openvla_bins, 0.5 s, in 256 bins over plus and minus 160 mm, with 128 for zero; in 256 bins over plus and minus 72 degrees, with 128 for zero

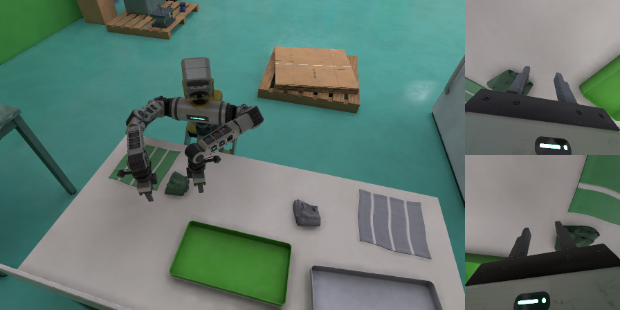R -346 161 1117, 0 65 76, -19 -75 64, 50. L -139 129 1144, 0 65 76, 19 75 -64, 50. Base. Camera 1822, 0 -68 -74

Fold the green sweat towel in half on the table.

127 128 128 128 128 128 116 128 128 128 128 128 128 115 128 128 98
